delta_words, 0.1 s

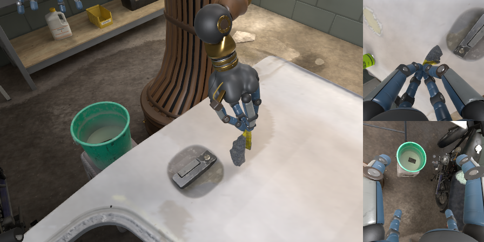R -504 446 975, 3 88 -48, -100 3 -2, 195, tips 0 -110 179, 109 0 179, 0 109 179, -109 0 179. L 152 557 481, 34 91 -22, -89 23 -40, 0, tips 0 10 180, 12 -2 180, 1 -10 181, -8 0 182. Camera 1599, -3 75 66, 100 4 0

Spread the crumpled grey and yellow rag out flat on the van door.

R right 0 tipaway 0 L right 0 close 1t500471480i459501469m499541467r543501466
